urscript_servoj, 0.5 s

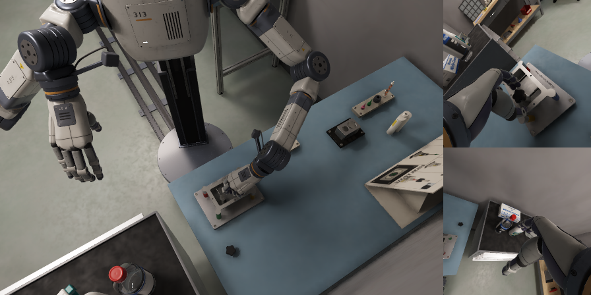R joints 86 32 -45 107 60 -115 53, 544 -154 551, 0 0 -100, 100 0 0, 96, tips 15 -12 123, 21 106 124, 4 106 125, -13 107 122, -28 104 102. L joints 37 43 -54 90 83 -61 -53, 504 166 105, 0 1 -100, -16 99 1, 50, tips 15 -14 124, 24 -79 125, 6 -79 125, -10 -41 66, -21 -39 60. Torso joints 859. Base. Camera 907 81 1156, -47 4 -88, 15 99 -4
servoj([1.4929, 0.5650, -0.7871, 1.8599, 1.0422, -2.0101, 0.9322]) # right
rq_move(0) # right
set_thumb([0.015, -0.012, 0.123]) # right
set_index([0.021, 0.106, 0.124]) # right
set_middle([0.004, 0.106, 0.125]) # right
set_ring([-0.013, 0.107, 0.122]) # right
set_little([-0.028, 0.104, 0.102]) # right
servoj([0.6486, 0.7478, -0.9371, 1.5681, 1.4408, -1.0628, -0.9297]) # left
rq_move(123) # left
set_thumb([0.015, -0.014, 0.124]) # left
set_index([0.024, -0.079, 0.125]) # left
set_middle([0.006, -0.079, 0.125]) # left
set_ring([-0.010, -0.041, 0.066]) # left
set_little([-0.021, -0.039, 0.060]) # left
set_torso([0.859])
set_base([0.000, 0.000, 0.0000])

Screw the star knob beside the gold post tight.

servoj([1.4907, 0.5660, -0.7883, 1.8613, 1.0407, -2.0086, 0.9322]) # right
servoj([0.3695, 0.7201, -0.7624, 1.8735, 0.5840, -1.0065, 0.3031]) # left
set_torso([0.860])
set_base([0.000, 0.000, 0.0004])
